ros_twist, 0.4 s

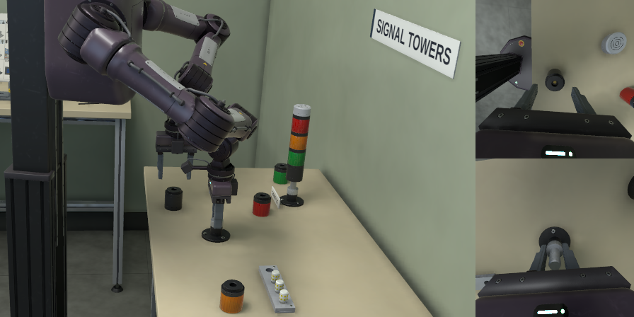R 359 -14 805, 0 0 -100, -16 99 0, 30. L 228 144 861, 0 0 -100, 98 19 0, 68. Base. Camera 382 -1548 1538, 1 94 -34, 100 2 8

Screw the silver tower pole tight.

right_twist: {linear: {x: 0.000, y: 0.000, z: 0.000}, angular: {x: 0.00, y: 0.00, z: -0.03}}
right_gripper: {position: 0.044}
left_twist: {linear: {x: 0.000, y: 0.000, z: 0.000}, angular: {x: 0.00, y: 0.00, z: 0.00}}
left_gripper: {position: 0.068}
cmd_vel: {linear: {x: 0.000, y: 0.000}, angular: {z: 0.000}}
